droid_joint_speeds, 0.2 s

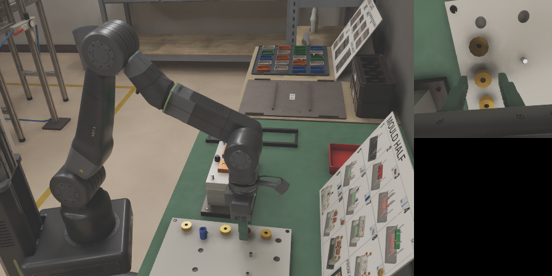R joints 22 32 84 0 64 0, 488 -243 26, 0 0 -100, -37 -93 0, 46. Torso joints 354. Camera 349 -964 742, 7 85 -53, 99 -13 -7

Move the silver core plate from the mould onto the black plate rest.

[-0.03, -0.23, -0.21, 0.00, 0.44, -0.70, 0.32, 0.000]
